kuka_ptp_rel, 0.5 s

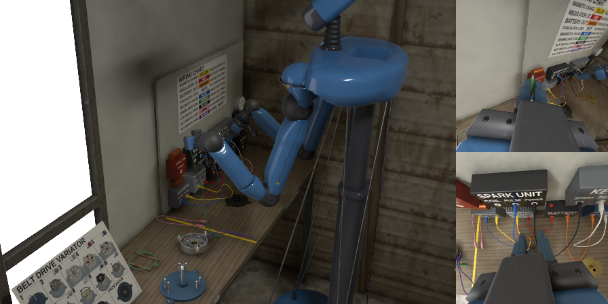R joints -9 7 124 0 -99 0, 539 -140 270, 53 9 -84, 17 -99 0, 26. L joints 37 10 135 64 -96 -34, 504 282 441, 77 -54 -34, -57 -82 0, 10. Torso joints 788. Base. Camera -463 1941 1256, 39 -82 -41, -90 -43 1

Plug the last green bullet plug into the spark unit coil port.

L: PTP_REL {A1 -6.69, A2 5.53, A3 0.73, A4 2.10, A5 4.56, A6 6.49}
L: GRIP(0.0)
